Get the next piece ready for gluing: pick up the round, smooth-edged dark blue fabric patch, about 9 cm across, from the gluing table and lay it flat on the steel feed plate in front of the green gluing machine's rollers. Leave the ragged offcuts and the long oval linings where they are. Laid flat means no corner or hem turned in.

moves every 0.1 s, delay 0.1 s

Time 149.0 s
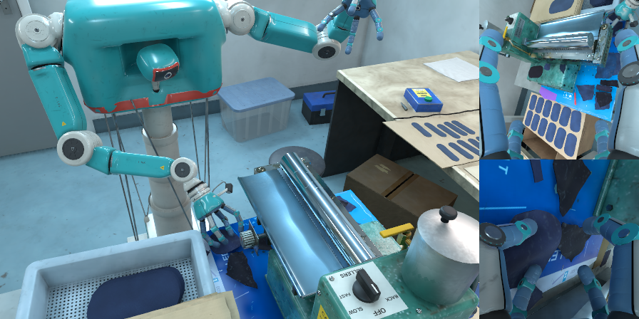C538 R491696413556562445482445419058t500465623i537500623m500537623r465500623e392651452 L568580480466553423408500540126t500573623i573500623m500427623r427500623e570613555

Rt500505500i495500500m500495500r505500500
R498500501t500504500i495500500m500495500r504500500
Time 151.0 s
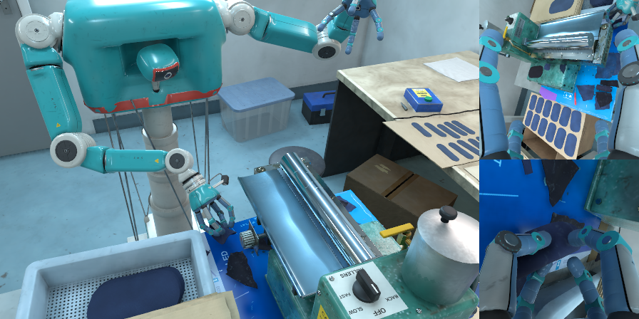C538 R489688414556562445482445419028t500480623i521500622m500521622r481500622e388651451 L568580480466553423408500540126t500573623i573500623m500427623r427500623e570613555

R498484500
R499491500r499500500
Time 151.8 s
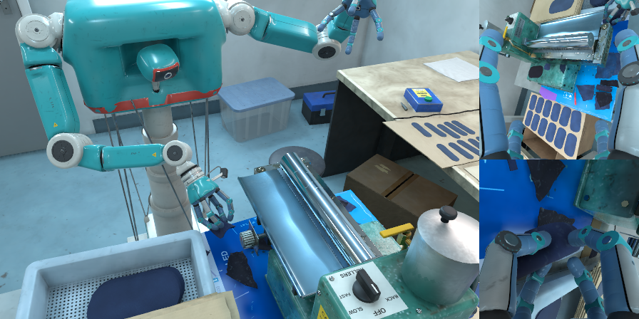C538 R488683414556562445482445419028t500480623i521500622m500521622r480500622e387650448 L568580480466553423408500540126t500573623i573500623m500427623r427500623e570613555

R498475494500495498500
R496463491500493498500
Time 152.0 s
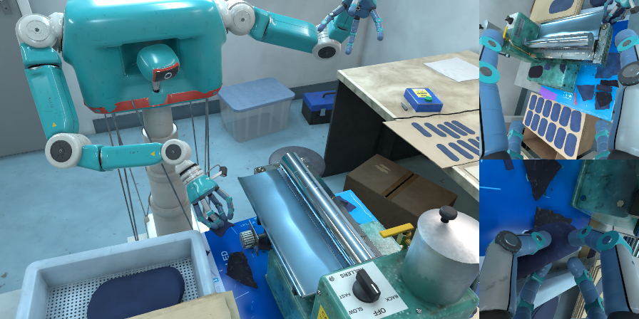C538 R488679413557562446483445418028t500480623i521500622m500521622r480500622e386650447 L568580480466553423408500540126t500573623i573500623m500427623r427500623e570613555

R496455489500492498500e489481474
R497451487500493498500e492477472
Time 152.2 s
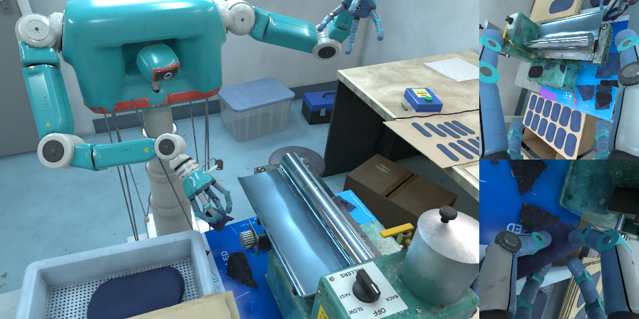C538 R487671411561561450487445417028t500480623i521500622m500521622r480500622e384647443 L568580480466553423408500540126t500573623i573500623m500427623r427500623e570613555

R498451486501494498500
R500452485501495499500
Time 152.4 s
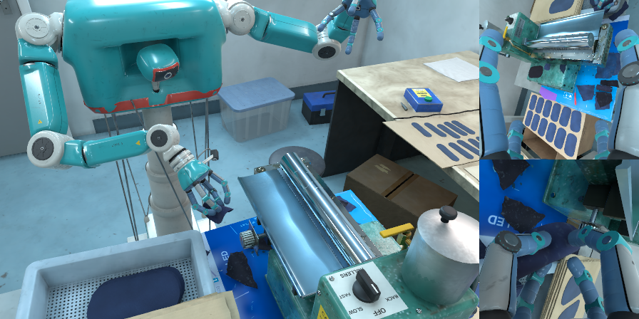C538 R487660408565560453490445417028t500480623i521500622m500521622r480500622e382642437 L568580480466553423408500540126t500573623i573500623m500427623r427500623e570613555

R504452485500497499500
R511455485500498500500
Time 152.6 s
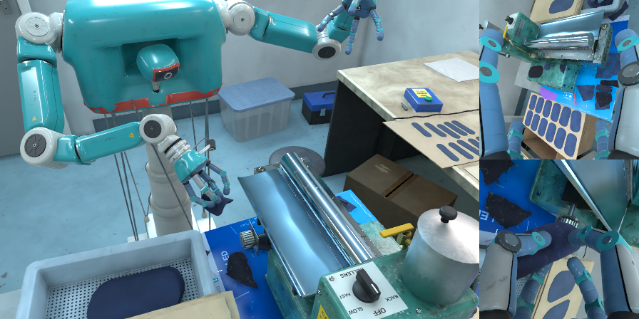C538 R487650405567560455493446416028t500480623i521500622m500521623r480500622e382637433 L568580480466553423408500540126t500573623i573500623m500427623r427500623e570613555

R520459485e522470486
R531469486499499501500e531469491
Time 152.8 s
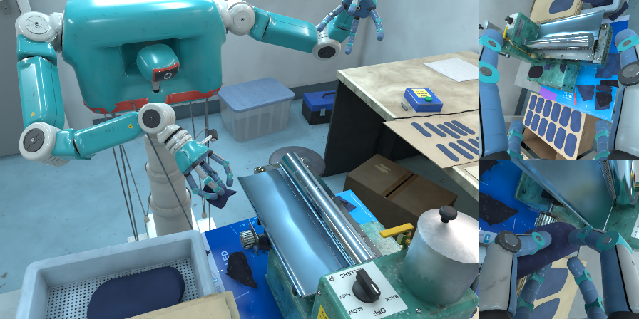C538 R490640401567560457494446416028t500480623i521500622m500521623r480500622e385632429 L568580480466553423408500540126t500573623i573500623m500427623r427500623e570613555

R540480489
R546491493499498501500
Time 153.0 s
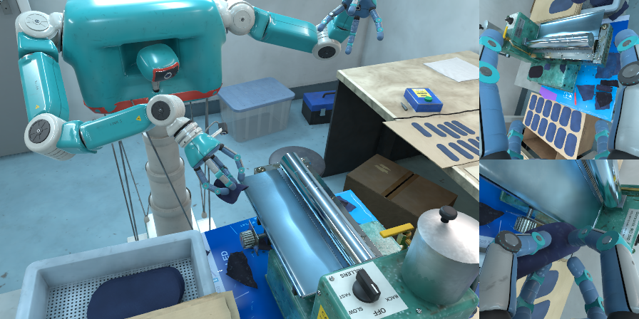C538 R498635398567560456495445416028t500480623i521500622m500521623r480500622e391625427 L568580480466554423408500540126t500573623i573500623m500427623r427500623e570613555

R547499496498497501500
R543504499498497501500
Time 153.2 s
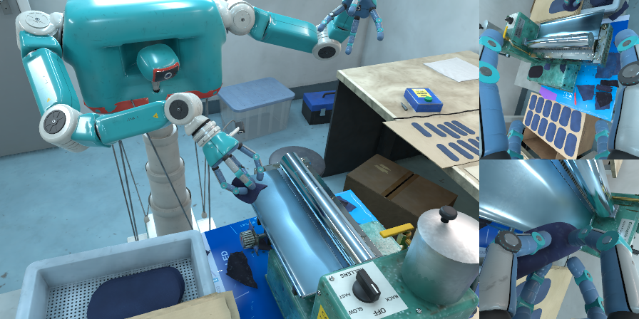C538 R508633397567560457496445417028t500480623i521500622m500521623r480500622e401620428 L568580480466554423408500540126t500573623i573500623m500427623r427500623e570613555

R535506500499497501500
R526505501
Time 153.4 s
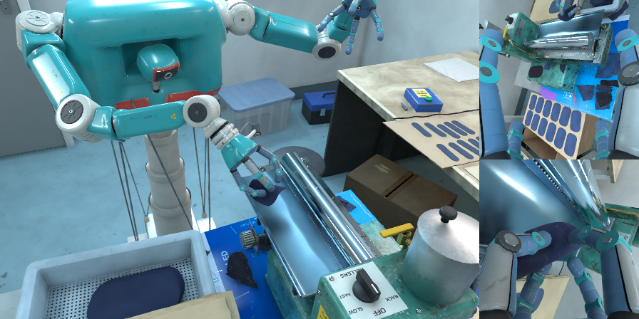C538 R517635396568560458499444417028t500480623i521500622m500521623r480500622e410615432 L568580480466554423408500540126t500573623i573500623m500427623r427500623e570613555

R518504501499499500500
R509502501
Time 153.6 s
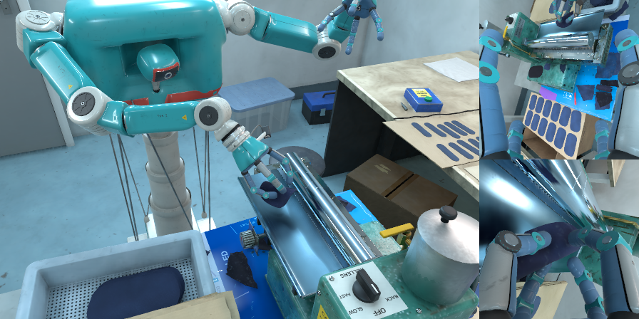C538 R523636396568561459500444417028t500480623i521500622m500521623r480500622e416612435 L568580480466554423408500540126t500573623i573500623m500427623r427500623e570613555

hold
hold
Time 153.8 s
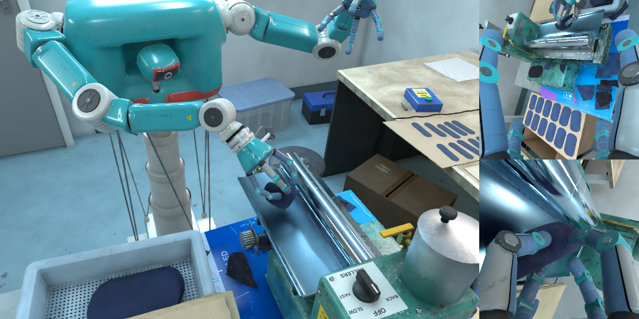C538 R524636396568560459500443418028t500480623i521500622m500521623r480500622e418611437 L568580480466554423408500540126t500573623i573500623m500427623r427500623e570613555

hold
R500505500
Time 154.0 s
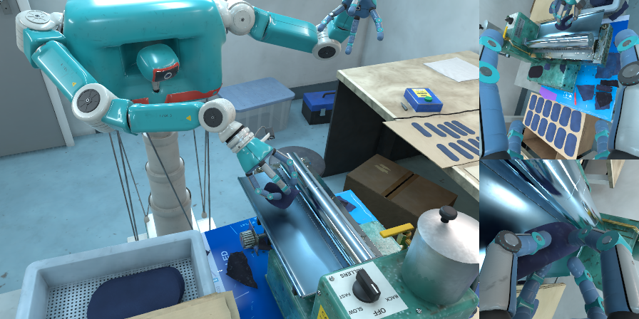C538 R524636396568560459500443418028t500480623i521500622m500521623r480500622e418611437 L568580480466554423408500540126t500573623i573500623m500427623r427500623e570613555

R499512500
R499516501
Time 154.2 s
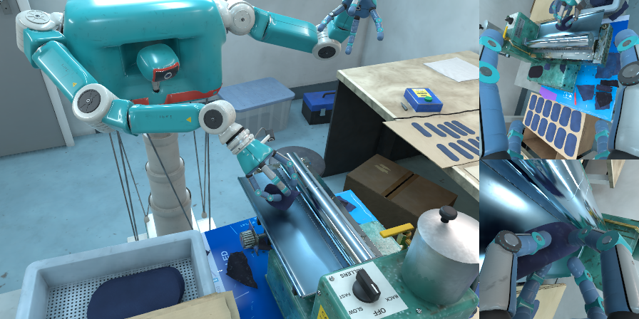C538 R524638396568560459500443418028t500480623i521500622m500521623r480500622e418611437 L568580480466553423408500540126t500573623i573500623m500427623r427500623e570613555

R499516501
R499513501
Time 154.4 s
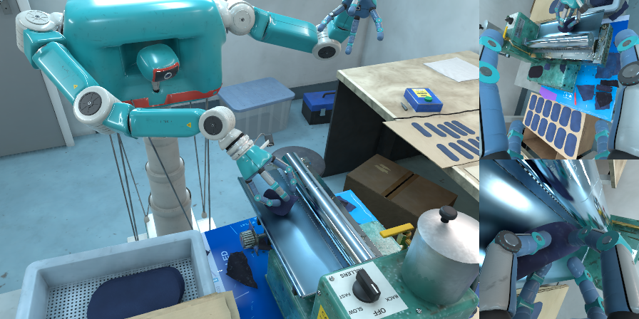C538 R524642396568560459500443418028t500480623i521500622m500521623r480500622e418613438 L568580480466554423408500540126t500573623i573500623m500427623r427500623e570613555

R499508501
R500503500500499500500
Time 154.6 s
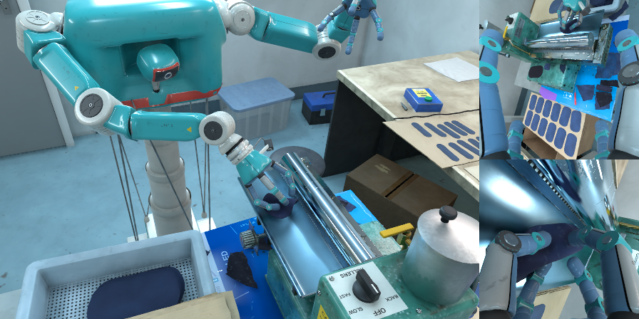C538 R524645396568560459500443418028t500480623i521500622m500521623r480500622e418615439 L568580480466553423408500540126t500573623i573500623m500427623r427500623e570613555

hold
R500499501500500500500
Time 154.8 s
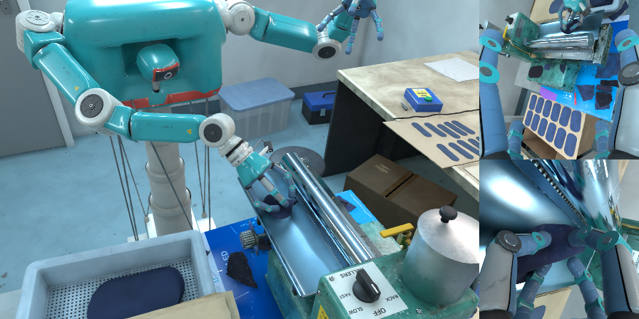C538 R524646396569560459501443418028t500480623i521500622m500521623r480500622e418615439 L568580480466553423408500540126t500573623i573500623m500427623r427500623e570613555

hold
hold
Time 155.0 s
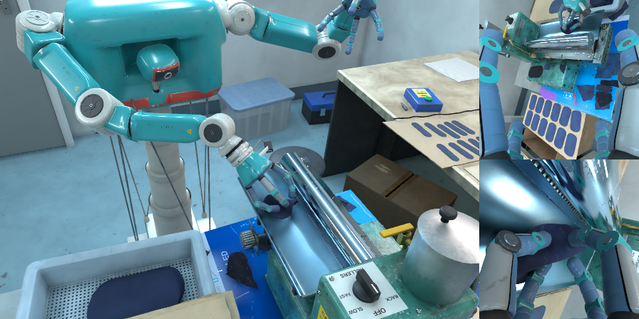C538 R524646396569560459500444417028t500480623i521500622m500521623r480500622e418615439 L568580480466553423408500540126t500573623i573500623m500427623r427500623e570613555

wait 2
R500498500t500498501i502500501m500502501r498500501e499496497
R500497500t500490501i510500501m500510501r490500501e500493496
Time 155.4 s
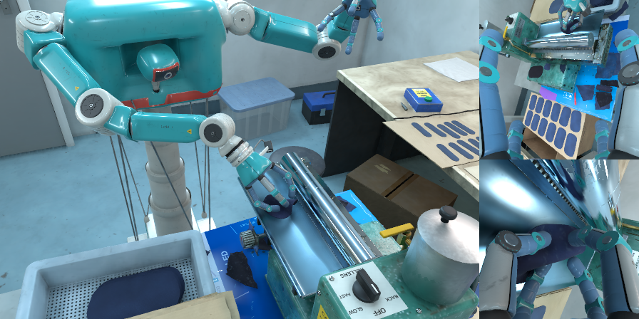C538 R524646396568560459500444417028t500480623i521500622m500521623r480500622e418615439 L568580480466553423408500540126t500573623i573500623m500427623r427500623e570613555

R501496499t500481501i518500501m500518501r481500501e500494498
R501497500t500480500i519500500m500519500r480500500e501495498
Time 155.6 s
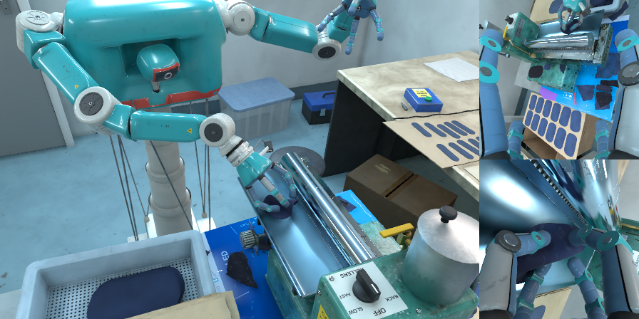C538 R524645396568560459500443418032t500478624i523500623m500523623r478500623e418613438 L568580480466553423408500540126t500573623i573500623m500427623r427500623e570613555

R501498500t500482499r482500500
R500499499t500484499r485500499
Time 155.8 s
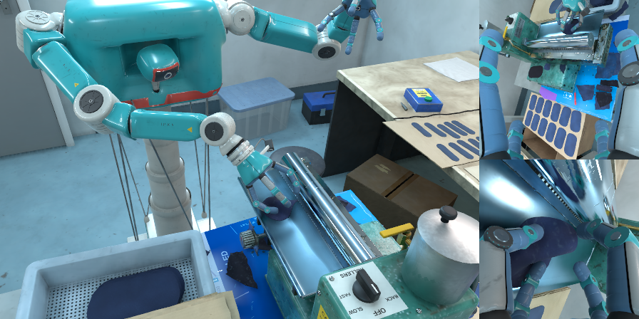C538 R524644396569560459500443418054t500468623i535500624m500535624r468500623e418612438 L568580480466553423408500540126t500573623i573500623m500427623r427500623e570614555

R500501499t500486499r487500500
R500501499t500488500r489500500
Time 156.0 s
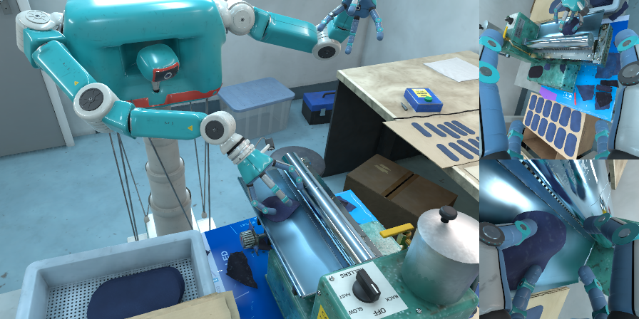C538 R525643396569560459500443418067t500461622i541500623m500541623r461500623e419611438 L568580480466553423408500540126t500573623i573500623m500427623r427500623e570613555

Ri501500500m500501500
R501501500r492500500e501496500
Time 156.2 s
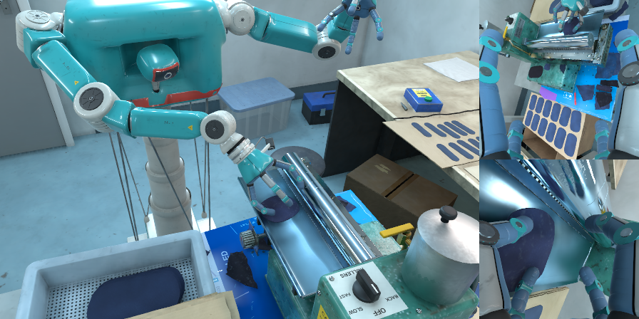C538 R525643396569560459500443418071t500457622i542500623m500542623r458500622e419611438 L568580480466553423408500540126t500573623i573500623m500427623r427500623e570613555

R501501499t500492501r492500500e501494499
R501501499e501496500
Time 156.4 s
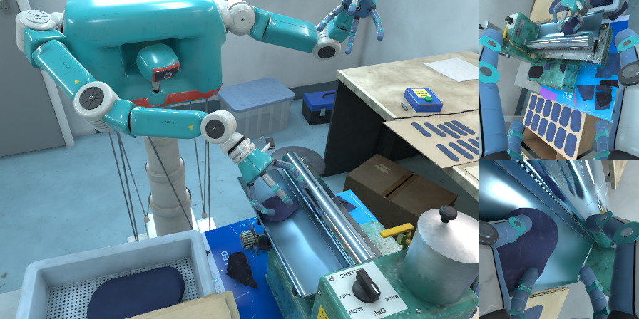C538 R525643396569560459500443418073t500456622i542500623m500542623r456500623e419610437 L568580480466553423408500540126t500573623i573500623m500427623r427500623e570613555

R500500499t500500501i495500500m500495500r503500501e501498500
R501499500t500507500i490500498m500490498r511500499
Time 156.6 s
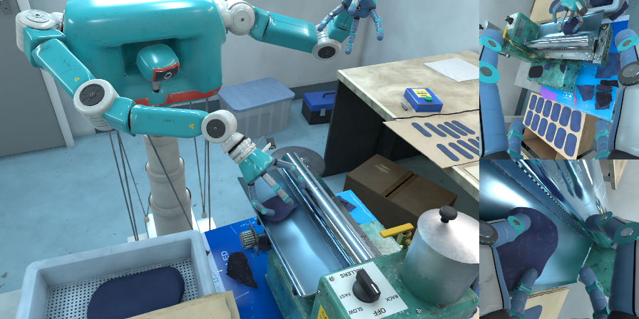C538 R525643395569560459500444417074t500455622i542500623m500542623r455500622e419609437 L568580480466553423408500540126t500573623i573500623m500427623r427500623e570613555

R499493501t500511499i485500497m500485497r516500498
R497485503t500510499i489500498m500489498
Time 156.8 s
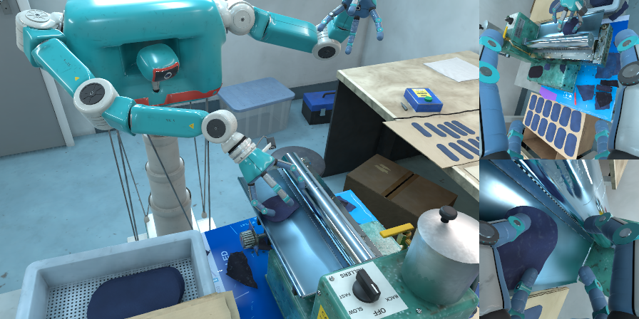C538 R525643395569560459500444417069t500456623i539500623m500539623r457500623e420608437 L568580480466553423408500540126t500573623i573500623m500427623r427500623e570613555

R493476506t500497500i508500501m500508501r495500501 L499498501
R490470511t500493501r490500502
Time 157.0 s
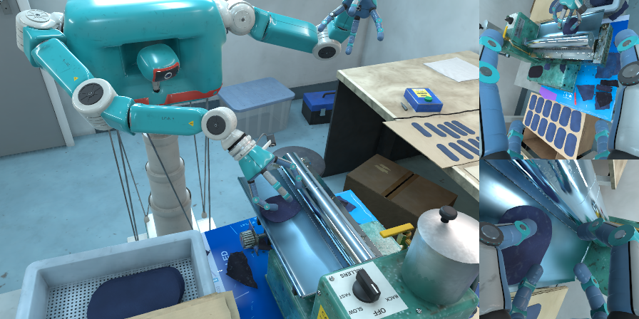C538 R525640396568560459500444417053t500464622i530500621m500530621r467500621e419608436 L568580480466553423408500540126t500573623i573500623m500427623r427500623e570613555

R485465517t500493501
R480461521
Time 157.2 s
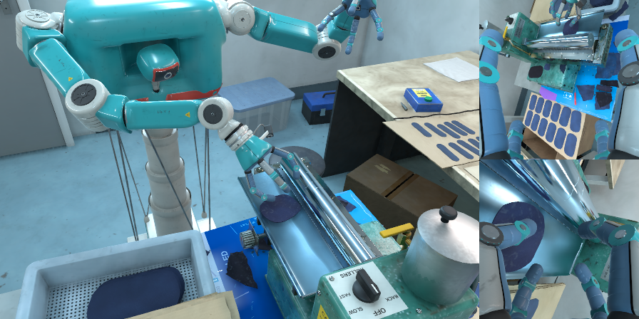C538 R523634398569560459500444417063t500460622i537500623m500537623r462500623e416607433 L568580480466553423408500540126t500573623i573500623m500427623r427500623e570613555

R477461524
R477465525
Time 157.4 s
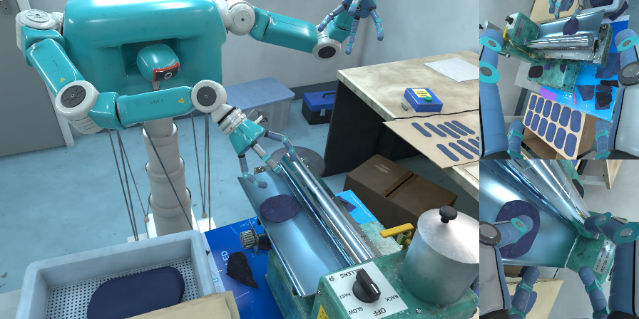C538 R519626402569560459501443417071t500458623i541500623m500541623r458500623e411606429 L568580480466553423408500540126t500573623i573500623m500427623r427500623e570613555

R480472521
R486479515
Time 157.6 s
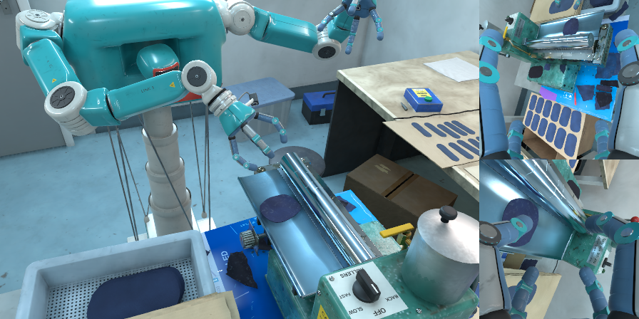C538 R514618408569560459501443418071t500457623i542500623m500542623r458500623e408605427 L568580480466553423408500540126t500573623i573500623m500427623r427500623e570613555

R493488508
hold
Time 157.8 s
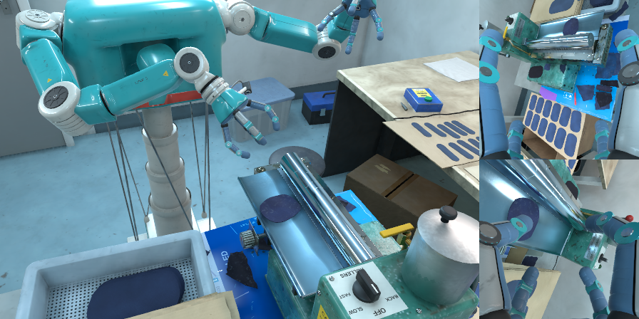C538 R510614411568560459501443418071t500457623i542500623m500542623r458500623e406605425 L568580480466553423408500540126t500573623i573500623m500427623r427500623e570613555

R500499501
hold
hold
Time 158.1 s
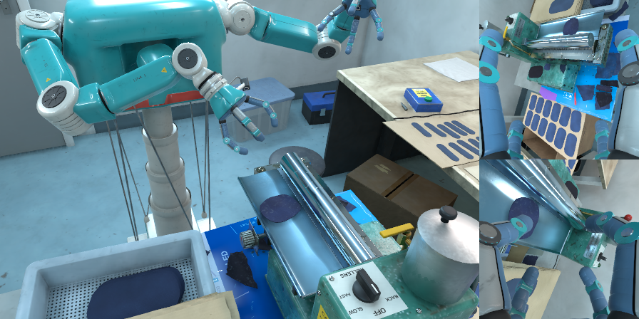C538 R510613412568560459501444417071t500457623i542500623m500542623r458500623e406604425 L568580480466553423408500540126t500573623i573500623m500427623r427500623e570613555

hold
hold
R500499502
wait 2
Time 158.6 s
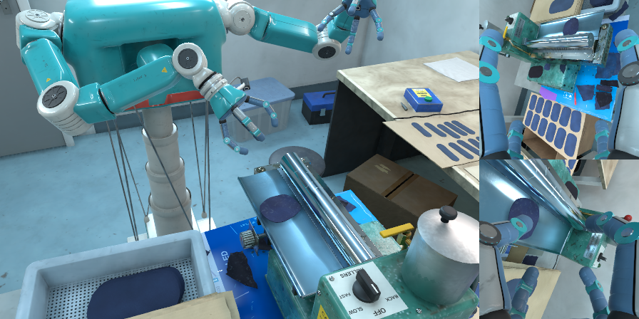C538 R510613412568560459501444417071t500457623i542500623m500542623r458500623e406604425 L568580480466554423408500540126t500573623i573500623m500427623r427500623e570613555

hold
hold
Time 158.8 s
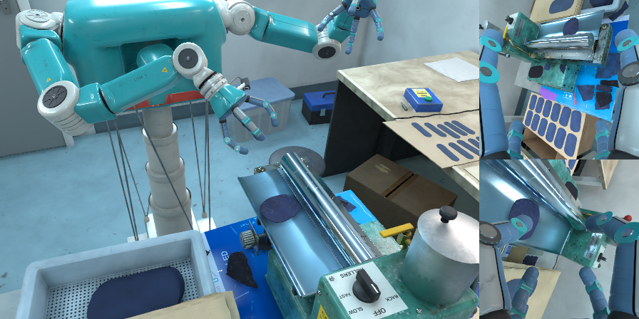C538 R510613412568560459501443417071t500457623i542500623m500542623r458500623e406604425 L568580480466553423408500540126t500573623i573500623m500427623r427500623e570613555

hold
hold
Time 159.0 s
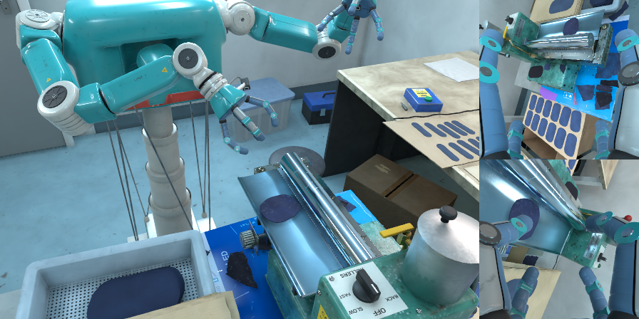C538 R510613412568560459501444417071t500457623i542500623m500542623r458500623e406604425 L568580480466553423408500540126t500573623i573500623m500427623r427500623e570613555

hold
hold
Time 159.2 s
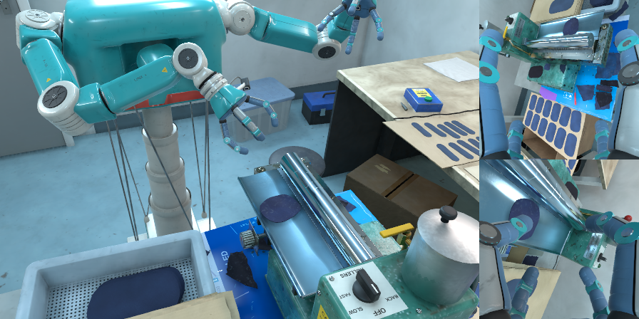C538 R510613412568560459501444417071t500457623i542500623m500542623r458500623e406604425 L568580480466553423408500540126t500573623i573500623m500427623r427500623e570613555

hold
hold
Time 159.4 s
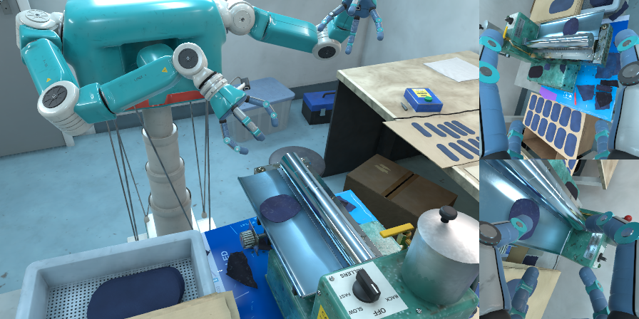C538 R510613412568560459501444417071t500457623i542500623m500542623r458500623e406604425 L568580480466553423408500540126t500573623i573500623m500427623r427500623e570613555

done
